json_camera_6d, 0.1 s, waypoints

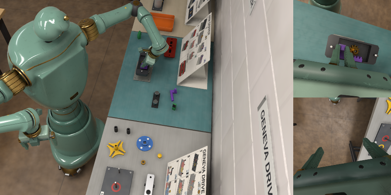R -454 203 1217, -4 58 81, 98 -12 14, 110. L -19 -201 1706, -45 39 80, 16 -85 50, 13. Base. Camera 1407, 4 -58 -82
{"right": {"position": [-0.454, 0.203, 1.217], "rotation": [-0.176, -0.807, 0.564, 0.983, -0.120, 0.135], "gripper": 0.110}, "left": {"position": [-0.019, -0.201, 1.706], "rotation": [-0.878, -0.352, -0.326, 0.156, -0.852, 0.499], "gripper": 0.013}, "base": [0.000, 0.000, 0.000]}

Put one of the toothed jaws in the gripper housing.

{"right": {"position": [-0.454, 0.203, 1.217], "rotation": [-0.190, -0.803, 0.564, 0.981, -0.133, 0.142], "gripper": 0.110}, "left": {"position": [-0.018, -0.199, 1.707], "rotation": [-0.876, -0.357, -0.325, 0.162, -0.852, 0.498], "gripper": 0.000}, "base": [0.000, 0.000, 0.000]}
